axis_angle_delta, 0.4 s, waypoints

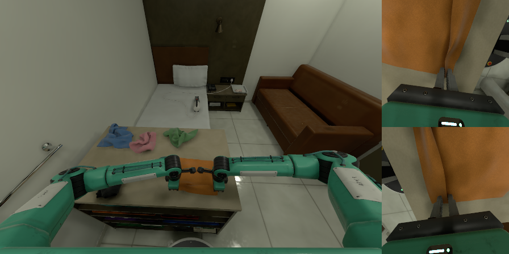R 432 -133 815, 1 0 -100, 100 -4 1, 15. L 438 80 815, 0 0 -100, -100 4 0, 7. Base. Head 0 42. Camera 138 0 1521, 74 0 -67, 0 -100 0

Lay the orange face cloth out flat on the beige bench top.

right position: -1.0 0.0 -0.4; rotation: 0.12 0.99 -0.08 1.0; gripper: 3.1
left position: -0.8 0.0 -0.2; rotation: -0.11 0.99 0.10 1.0; gripper: 3.1
base: 0.0 0.0 0.1
head: 0.1 0.0
